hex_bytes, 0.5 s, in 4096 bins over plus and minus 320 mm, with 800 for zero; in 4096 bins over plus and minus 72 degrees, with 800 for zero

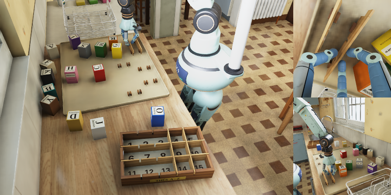R -102 719 1246, 0 100 0, -96 0 -28, 22, tips 0 -19 146, 17 10 147, -17 9 147. Base. Camera 764, 0 68 73, 100 0 0

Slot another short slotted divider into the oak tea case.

7FD7FF7FF800800800ED68008247FC7DB7E98008207EA800800800800
